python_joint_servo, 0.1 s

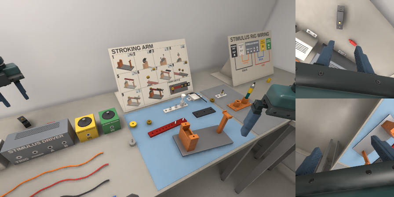R joints 132 84 -106 135 -68 106 -100, 278 -318 1044, -1 -1 -100, 45 89 -1, 110. L joints 108 50 -109 59 103 -91 52, 556 434 997, 0 0 -100, 71 -71 1, 45. Torso joints 360. Base. Head -6 37. Camera 116 -8 1302, 79 -8 -60, -10 -100 0
right.servo_j([2.307, 1.468, -1.846, 2.353, -1.186, 1.846, -1.749])
right.gripper.move(0.110)
left.servo_j([1.884, 0.872, -1.910, 1.033, 1.794, -1.587, 0.912])
left.gripper.move(0.045)
torso.move(0.360)
base.move(0.000, 0.000, 0.000)
head.move(-0.100, 0.650)

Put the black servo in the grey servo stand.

left.servo_j([1.789, 0.854, -1.905, 0.905, 1.782, -1.522, 0.884])
head.move(-0.101, 0.650)
